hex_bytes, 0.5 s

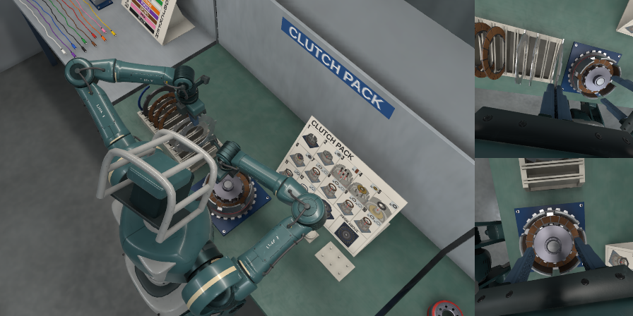R -54 1295 658, -9 98 19, 69 -8 72, 72. L -158 1213 815, 6 99 -9, 63 -11 -77, 2. Base. Camera 2328, -1 88 48, 100 1 0

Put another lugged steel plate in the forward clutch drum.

95D8475E3716BA75B357E778A3775038C81180AFFF800800800
